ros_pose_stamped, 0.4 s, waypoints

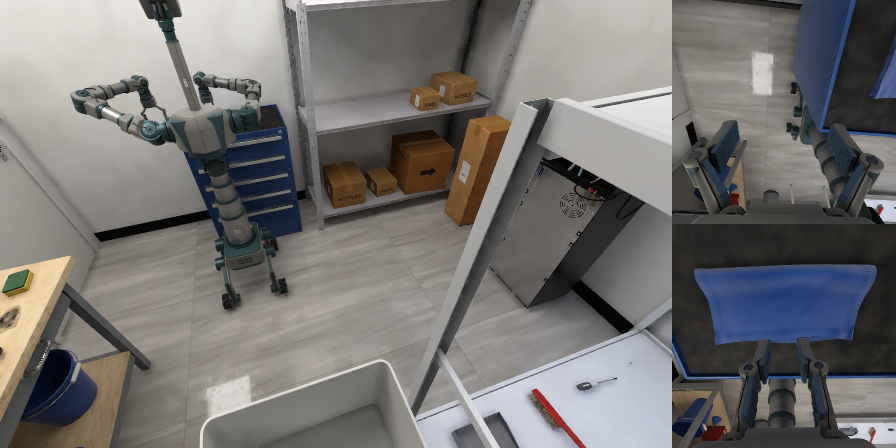R 495 -8 1073, 5 -1 -100, 4 -100 1, 30. L 446 307 1104, 4 0 -100, 5 -100 0, 96. Base. Camera -1567 -235 1785, 72 -20 -67, -30 -95 -3
right_pose: {position: {x: 0.4951, y: -0.0079, z: 1.0730}, orientation: {x: 1.000, y: 0.019, z: 0.023, w: 0.004}}
right_gripper: {position: 0.0300}
left_pose: {position: {x: 0.4462, y: 0.3072, z: 1.1036}, orientation: {x: -0.999, y: -0.023, z: -0.022, w: 0.001}}
left_gripper: {position: 0.0960}
base: {forward: 0.0000, left: 0.0000, turn_left: 0.000}

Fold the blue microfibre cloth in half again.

right_pose: {position: {x: 0.5090, y: 0.1087, z: 1.0173}, orientation: {x: 0.999, y: 0.005, z: 0.002, w: 0.051}}
right_gripper: {position: 0.0306}
left_pose: {position: {x: 0.4462, y: 0.3072, z: 1.1035}, orientation: {x: -0.999, y: -0.023, z: -0.022, w: 0.001}}
base: {forward: 0.0001, left: 0.0001, turn_left: 0.000}
